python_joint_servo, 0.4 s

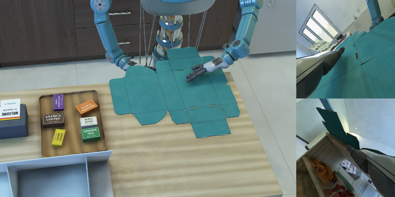R joints 11 31 -73 48 42 59 -2, 339 -183 678, 59 43 -68, 55 40 73, 29, tips 56 104 74, 27 142 99, 5 153 102. L joints 28 21 -42 72 81 -47 -69, 454 55 778, 8 -28 -96, -27 92 -29, 28, tips 55 -104 74, 26 -141 101, 4 -153 102. Torso joints 368. Base. Camera 1845 -529 2222, -67 16 -73, 18 98 5
right.servo_j([0.199, 0.534, -1.273, 0.837, 0.729, 1.028, -0.027])
right.gripper.move(0.029)
right.move_thumb(0.056, 0.104, 0.074)
right.move_index(0.027, 0.142, 0.099)
right.move_middle(0.005, 0.153, 0.102)
left.servo_j([0.488, 0.361, -0.727, 1.261, 1.417, -0.826, -1.204])
left.gripper.move(0.028)
left.move_thumb(0.055, -0.104, 0.074)
left.move_index(0.026, -0.141, 0.101)
left.move_middle(0.004, -0.153, 0.102)
torso.move(0.368)
base.move(0.000, 0.000, 0.000)

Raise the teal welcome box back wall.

right.servo_j([0.209, 0.554, -1.250, 0.919, 0.746, 0.959, -0.056])
right.move_index(0.027, 0.144, 0.096)
left.servo_j([0.487, 0.317, -0.713, 1.143, 1.464, -0.815, -1.326])
left.move_index(0.027, -0.143, 0.097)
left.move_middle(0.004, -0.154, 0.102)
